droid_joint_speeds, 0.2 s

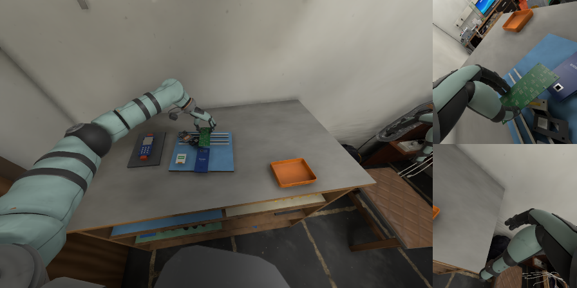R joints 56 113 -47 115 -102 58 -167, 460 -429 217, 0 0 -100, 100 0 0, 81, tips 13 -10 103, 18 89 104, 3 90 105. L joints 73 45 -55 66 129 -82 -30, 591 136 73, -4 -2 -100, -15 99 -1, 32, tips 13 -18 104, 18 -61 105, 3 -63 105. Torso joints 236. Base. Head 8 41. Camera 146 11 508, 65 11 -75, 15 -99 -2

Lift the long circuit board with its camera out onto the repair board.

[0.00, 0.00, 0.00, 0.00, 0.00, 0.00, 0.00, 0.00, 0.000, 0.000, 0.000, 0.000, 0.000, 0.000, 0.000, 0.000, 0.000, 0.18, -0.45, -0.05, -0.35, -0.13, 0.05, 0.05, 0.79, 0.000, 0.000, 0.000, 0.000, 0.000, 0.000, 0.000, 0.000, 0.000, 0.000, 0.000, 0.000, 0.00, 0.00, 0.00]
